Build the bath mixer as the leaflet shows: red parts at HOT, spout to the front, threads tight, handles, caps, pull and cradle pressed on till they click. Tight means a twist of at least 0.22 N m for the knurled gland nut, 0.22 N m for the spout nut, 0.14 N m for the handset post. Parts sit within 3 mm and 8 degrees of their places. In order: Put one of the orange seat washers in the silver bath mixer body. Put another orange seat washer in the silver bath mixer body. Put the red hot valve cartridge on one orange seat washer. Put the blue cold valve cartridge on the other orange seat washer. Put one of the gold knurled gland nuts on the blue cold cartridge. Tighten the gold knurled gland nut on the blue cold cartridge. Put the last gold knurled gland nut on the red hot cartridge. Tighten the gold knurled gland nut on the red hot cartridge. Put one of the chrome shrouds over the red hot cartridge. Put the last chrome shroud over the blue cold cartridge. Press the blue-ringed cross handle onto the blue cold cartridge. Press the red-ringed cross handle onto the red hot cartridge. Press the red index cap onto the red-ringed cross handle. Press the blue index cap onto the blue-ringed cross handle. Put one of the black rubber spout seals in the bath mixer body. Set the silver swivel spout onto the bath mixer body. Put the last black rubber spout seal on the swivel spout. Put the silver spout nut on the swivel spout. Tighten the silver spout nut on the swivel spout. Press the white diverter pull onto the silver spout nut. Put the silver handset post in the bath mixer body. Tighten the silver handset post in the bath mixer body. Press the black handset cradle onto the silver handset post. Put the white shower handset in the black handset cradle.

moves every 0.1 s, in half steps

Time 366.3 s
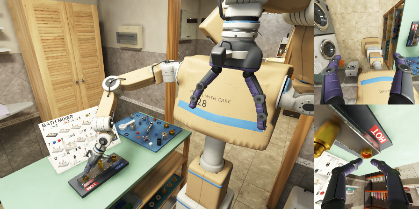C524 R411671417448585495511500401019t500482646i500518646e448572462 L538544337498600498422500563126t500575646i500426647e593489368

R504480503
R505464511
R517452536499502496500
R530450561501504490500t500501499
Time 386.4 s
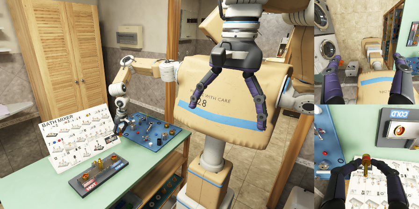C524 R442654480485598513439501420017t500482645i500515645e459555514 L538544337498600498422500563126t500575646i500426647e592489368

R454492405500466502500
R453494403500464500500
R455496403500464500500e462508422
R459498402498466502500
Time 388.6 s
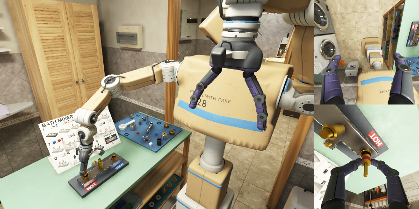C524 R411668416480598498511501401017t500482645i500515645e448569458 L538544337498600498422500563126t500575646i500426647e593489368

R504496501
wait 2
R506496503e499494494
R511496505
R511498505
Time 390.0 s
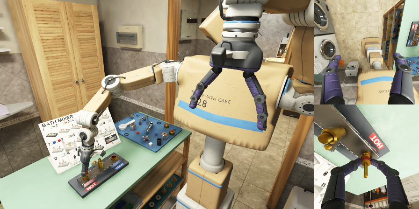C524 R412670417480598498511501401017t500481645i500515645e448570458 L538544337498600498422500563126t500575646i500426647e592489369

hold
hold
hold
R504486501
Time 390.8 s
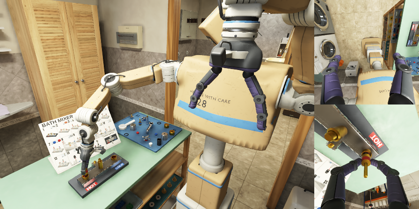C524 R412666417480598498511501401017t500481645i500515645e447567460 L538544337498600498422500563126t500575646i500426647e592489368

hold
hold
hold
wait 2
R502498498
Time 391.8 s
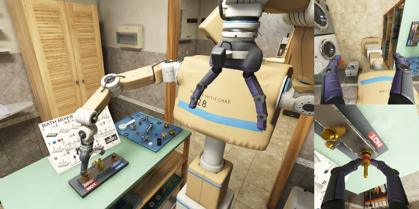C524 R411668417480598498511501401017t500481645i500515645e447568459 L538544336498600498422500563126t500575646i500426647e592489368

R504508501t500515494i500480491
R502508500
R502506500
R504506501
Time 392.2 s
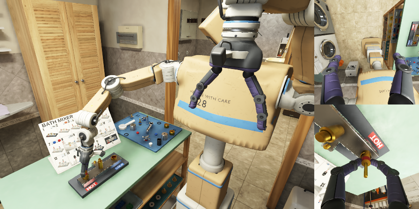C524 R411670417480598498511501401017t500481645i500515645e448570458 L538544337498600498422500563126t500575646i500426647e592489369

R504506501
R504506501
R504504499
hold
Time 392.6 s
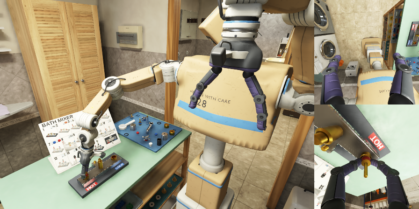C524 R411672417480598498511501401017t500481645i500515645e448571457 L538544337498600498422500563126t500575646i500426647e592489368

hold
R504496501t500511496i500485494
Rt500504499i500495499
Rt500499500i500501500
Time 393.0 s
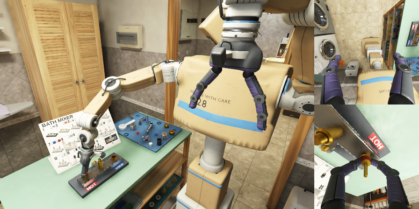C524 R412672417480598498511501401019t500480646i500516646e448571457 L538544337498600498422500563126t500575646i500426647e592489368

Rt500497500i500503500
Rt500495500i500505500
Rt500494500i500508501
Rt500496500
hold
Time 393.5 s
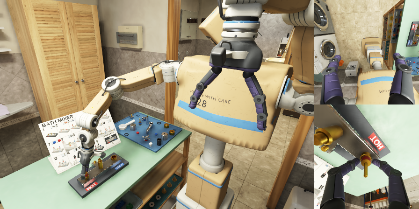C524 R411672417480598498511501401033t500474646i500523646e448571457 L538544337498600498422500563126t500575646i500426647e592489368

hold
hold
R504494499i500501500
R504478499
R504460501i500501500
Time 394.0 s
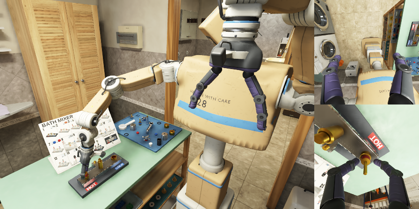C524 R412670416480598498511500401035t500474646i500525646e448570457 L538544336498600498422500563126t500575646i500426647e592489369

R505436507500502500500
R508422519500504500500t500499500i500502500
R518434548500516500500
R530458577500526498500i500501500
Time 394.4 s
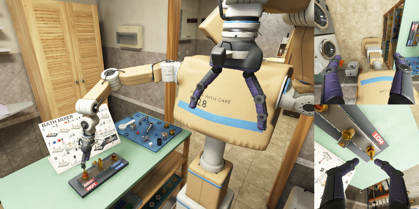C524 R414657423479598499503500400037t500473646i500527646e445563467 L538544336498600498422500563126t500575646i500426647e592489369

R537480596500532498500e501486583
R539496602502534500500e506490578
R542500606502536500500e510490577
R542498606500536498500
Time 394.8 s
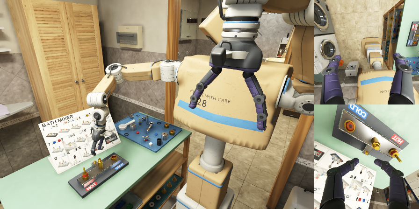C524 R421656445480598504479500402038t500473646i500527647e446560485 L538544337498600498422500563126t500575646i500426647e592489368

R541496604500534498500
R540494606502534500500
R539496604502534500500
R539500604500536498500
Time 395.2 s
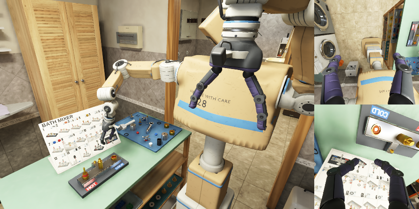C524 R429656468482598509454500411038t500473646i500527647e452558503 L538544337498600498422500563126t500575646i500426647e592489368

R539502600500536498500
R539500598500534500500
R539500598500532500500
R541502602500532500500
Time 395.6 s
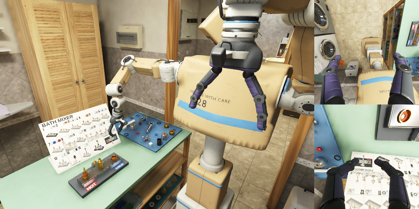C524 R437657490485598513433500425038t500473646i500527647e462554518 L538544337498600498422500563126t500575646i500426647e592489368

R539502600500534500500e552480556
R539500598500534500500e553482550
R539502600500536498500e554484545
R537504600500534500500
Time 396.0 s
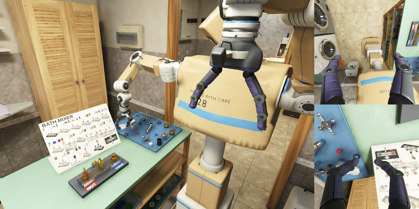C524 R445658511489598517416500445038t500473646i500527647e474550529 L538544337498600498422500563126t500575646i500426647e592489368

R537506600500534500500
R540506606500534500500
R539506604500534500500e548492526
R542508606500536500500
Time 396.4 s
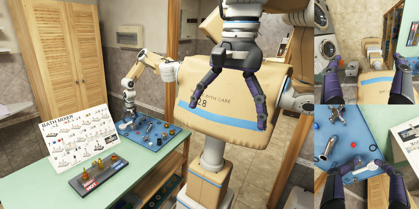C524 R453660533494598519405501468038t500473646i500527647e484546536 L538544337498600498422500563126t500575646i500426647e592489368

R541512604500536500500
R539514602500534500500
R539512602502534500500
R539510602502534502500
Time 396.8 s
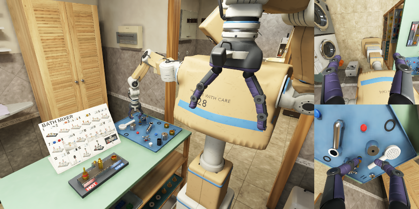C524 R461664555500598520400501493038t500473646i500527647e491547539 L538544337498600498422500563126t500575646i500426647e592489368

R538508596500534502500
R533508584500532500500
R521516556500520500500
R510526527e508542501
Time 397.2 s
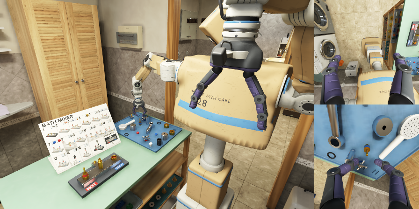C524 R466667571503598519401501512038t500473646i500527647e494552540 L538544337498600498422500563126t500575646i500426647e592489368

R503524508e510538501
R504516501502500500500e504528499
R504506499
R504500498
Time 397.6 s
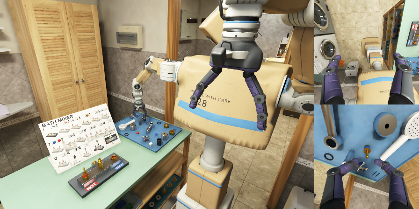C524 R467671571503598520401501512038t500473646i500527647e496558540 L538544337498600498422500563126t500575646i500426647e592490368

hold
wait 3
R502498500
R502498498
hold
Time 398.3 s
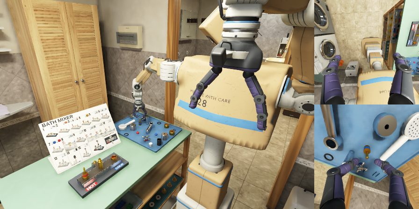C524 R467671571503598520401501512038t500473646i500527647e495558540 L538544337498600498422500563126t500575646i500426647e592490368

hold
hold
R502512500e504528499
R502528500e516552498
R502542500e521572493
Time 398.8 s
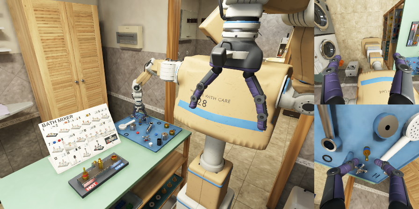C524 R466674571503598520401500512038t500473646i500527647e497563540 L538544337498600498422500563126t500575646i500426647e592490368

R502548500t500504500i500496500e514578486
R504546498t500504499i500494498e508568483
R503534496t500503500i500496500e502548484
R504518498t500505499i500493498e499528490
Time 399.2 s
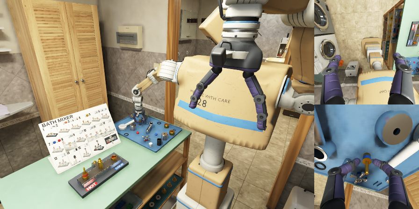C524 R466684571503598520401501512030t500476645i500522646e500577537 L538544337498600498422500563126t500575646i500426647e592490368

Rt500499501i500501501e497510494
Rt500505499i500492498
Rt500504501i500497501
Rt500501500i500500501
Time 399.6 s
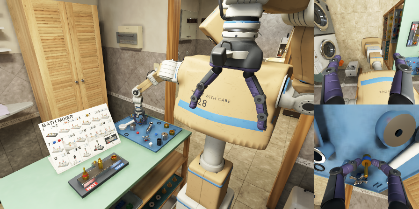C524 R466685571503598520401501512021t500481645i500518645e500578537 L538544337498600498422500563126t500575646i500426647e592489368

Rt500503498i500494498
Rt500510496i500485494
Rt500514495i500479491
R502496500i500482492
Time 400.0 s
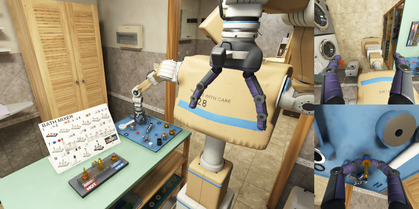C524 R466685571503598520401501512018t500482645i500517645e500578537 L538544337498600498422500563126t500575646i500426647e592489368

Rt500514495i500480492
Ri500479492
hold
Ri500479491
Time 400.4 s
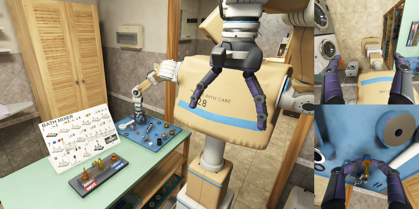C524 R466685571503598520401501512017t500483645i500516646e500578537 L538544337498600498422500563126t500575646i500426647e592489368

hold
R502494500
R502480498e510500503
R501464494500498500500e521490509
R499448480500488500500e528470517
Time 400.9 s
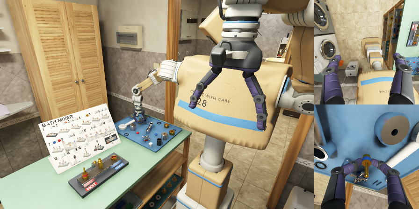C524 R466682570503598520401501511017t500483645i500516646e503577538 L538544337498600498422500563126t500575646i500426647e592490368

R493440463500472500500e525454519
R488446437500450500500e518444518
R485458413500432500500
R483466399498422500500
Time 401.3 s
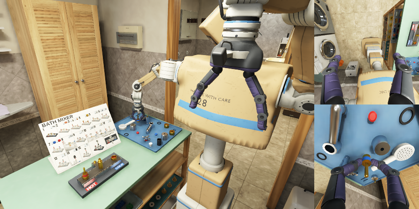C524 R463671557496598521403501477017t500483645i500516646e508566542 L538544337498600498422500563126t500575646i500426647e592489368

R481472398498420500500
R479478398498420500500
R481482396498420500500
R481484398498420500500e475490497
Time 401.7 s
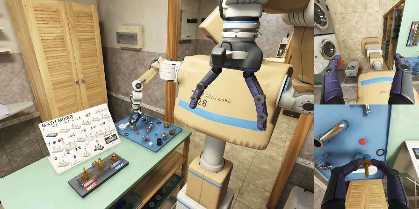C524 R458666535485598514433501426017t500483645i500516646e505559542 L538544337498600498422500563126t500575646i500426647e592489368

R481486398498420500500e467494494
R479486398500422500500e454496490
R476486394500420500500e444498485
R476488392498420500500e439502480
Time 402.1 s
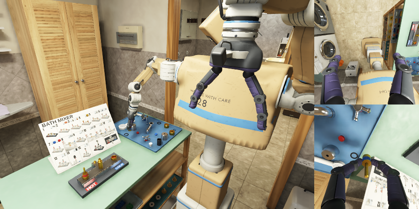C524 R453664512480598504485501401017t500483645i500516646e496558540 L538544337498600498422500563126t500575646i500426647e592490368

R476490394498418500500e432502472
R477492398500420500500e427502469
R475492396500420500500
R474492394500420500500e404484444
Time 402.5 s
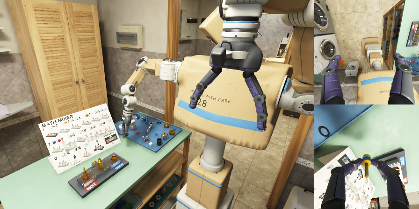C524 R447663489482598492544501410017t500483645i500516646e480559533 L538544337498600498422500563126t500575646i500426647e592490368

R475494396500420500500e400478428
R476496394498418498500e409486423
R477494396498420498500
R479494402498422500500
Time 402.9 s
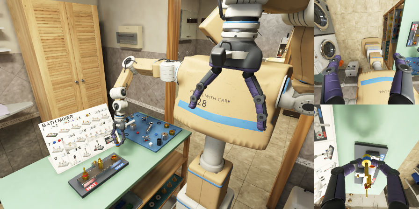C524 R442663466490598483587500451017t500483645i500516646e462556518 L538544336498600498422500563126t500575646i500426647e592489368

R481496416500428502500
R488508441500452500500
R496522470500482500500
R503524490
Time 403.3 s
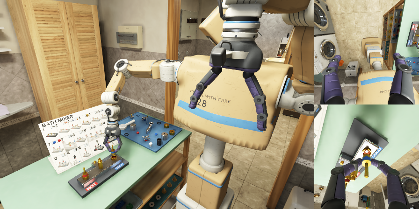C524 R439665453497598480599500485017t500483645i500516646e454558506 L538544336498600498422500563126t500575646i500426647e592489368

R504516498
hold
hold
hold
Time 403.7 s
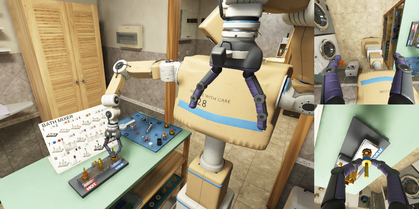C524 R439668452497598480599500485017t500483645i500516646e453559504 L538544337498600498422500563126t500575646i500426647e592489368

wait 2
R504498501
R504500503
R504502503
R504504501
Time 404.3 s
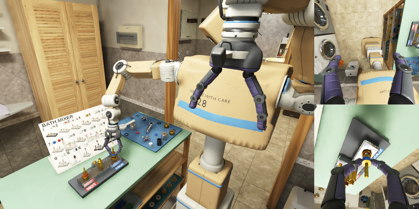C524 R439669453497598480599500484017t500483645i500516646e453559504 L538544337498600498422500563126t500575646i500426647e592489368

R504506499
R502506498
R502506500
R502506500
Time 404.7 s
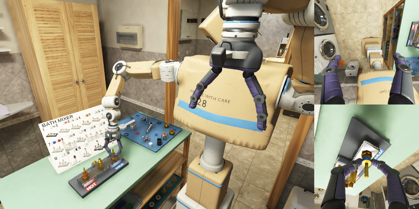C524 R439671452497598480599500484017t500483645i500516646e452560503 L538544337498600498422500563126t500575646i500426647e592489368

R504506499
R504506501
R502504502
hold
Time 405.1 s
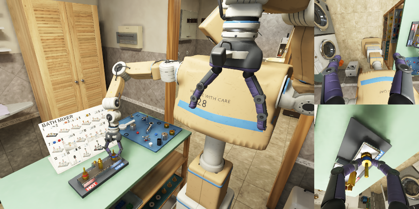C524 R440672453497598480599500484017t500483645i500516645e452561502 L538544337498600498422500563126t500575646i500426647e592489368

hold
R502496500
hold
hold
hold
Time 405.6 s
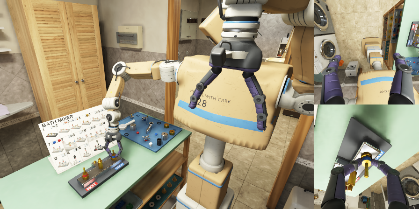C524 R440672453497598480599500484017t500483645i500516645e452561502 L538544337498600498422500563126t500575646i500426647e592489368

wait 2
Rt500508497i500488496
Rt500501500i500499500
Rt500498500i500502500
Rt500496500i500504500
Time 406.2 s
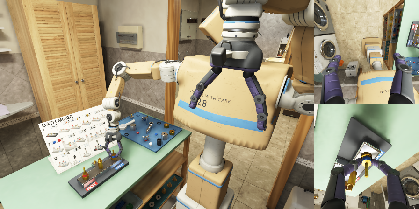C524 R440672453497598480599500484020t500481645i500518646e452561502 L538544337498600498422500563126t500575646i500426647e592489368

Rt500494500i500506500
Rt500494500i500506500
Rt500496501
Ri500502501
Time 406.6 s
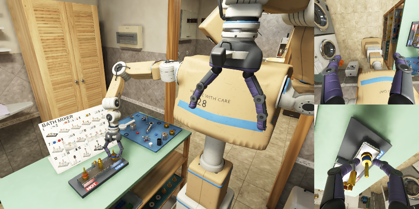C524 R440672452497598480599500484033t500475646i500524646e452561502 L538544337498600498422500563126t500575646i500426647e592489368

R504496499
hold
R504488501t500499500i500501500
R509472505
R522466517500506500500t500493500i500507500
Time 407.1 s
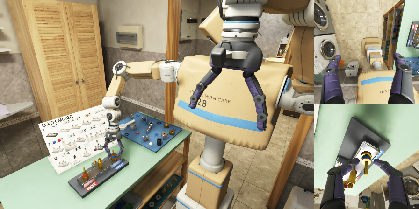C524 R440670453497598480599500484035t500474646i500526647e453560504 L538544336498600498422500563126t500575646i500426647e592489368

R545474539502522500500
R566484556506536499500t500491500i500509500
R581492566506544497500
R588496569506544497500
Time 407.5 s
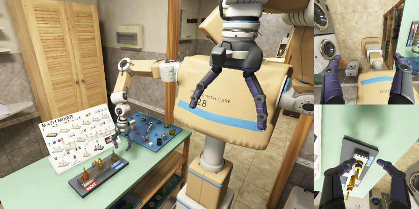C524 R452667464493599484593501462053t500464646i500534647e459557514 L538544337498600498422500563126t500575646i500426647e592489368

R590496571506544497500t500499500
R590498571506544497500
R588500569503544496500e521482522
R589500569503546494500e511480511
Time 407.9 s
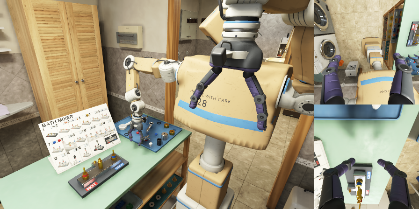C524 R471667479491599491575501434056t500463646i500536647e465553522 L538544337498600498422500563126t500575646i500426647e592489368

R589502569503546496500e502488502
R590506571503546496500e491504491
R586506570503544496500e484524482 Le496504502
R584506572501542496500
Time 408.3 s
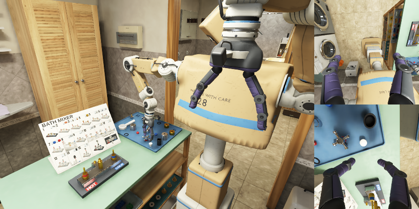C524 R489668494493600497549501413056t500463646i500536647e464554520 L538544337498600498422500563126t500575646i500426647e592489368

R584508576501544496500
R581510578501546496500e507572495
R584514576501546496500e529578508
R586516570501544496500e541570519
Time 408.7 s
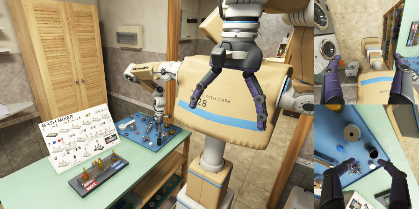C524 R506671511497600500518500402056t500463646i500536647e465569519 L538544337498600498422500563126t500575646i500426647e592489368

R581516566501542496500e547558522
R570514560501536496500e545540522
R552510544502526498500e535526518
R532506526502516498500
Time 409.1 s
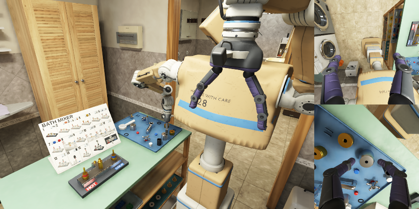C524 R520675523500600501492501400056t500463646i500536647e475579524 L538544337498600498422500563126t500575646i500426647e592489368

R513502510
hold
hold
hold
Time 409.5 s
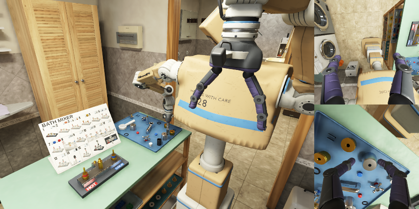C524 R522675524501600501489501401056t500463646i500536647e475579524 L538544337498600498422500563126t500575646i500426647e592489368

B496500500
B485499501
B471498503
B464498504
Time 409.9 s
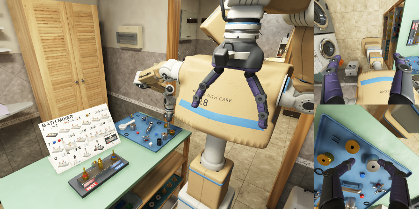C524 R524675528501600501489501401056t500463646i500536647e479580529 L541545340499600499422500563126t500575646i500426647e596489373

B465498503
B478499502
hold
R492494487
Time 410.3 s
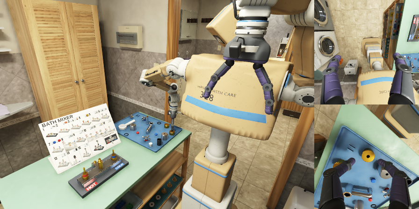C524 R531675538500600501490501400056t500463646i500536647e484579536 L550544351498600498422500562126t500575646i500426647e602489381

hold
hold
hold
hold
